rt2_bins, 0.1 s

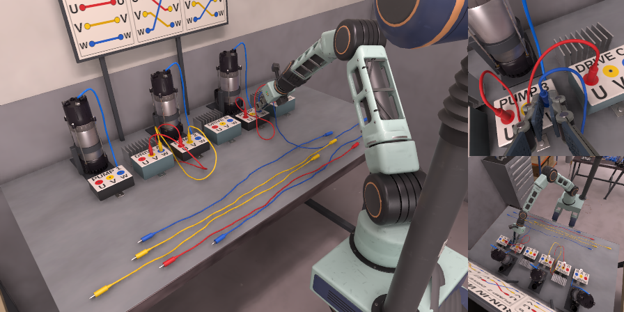R 735 -282 71, 70 -12 -70, -15 -99 2, 11. Base. Camera -204 596 715, 65 -51 -56, -63 -77 -4

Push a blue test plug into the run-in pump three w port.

0 128 128 126 128 128 128 255 128 128 128
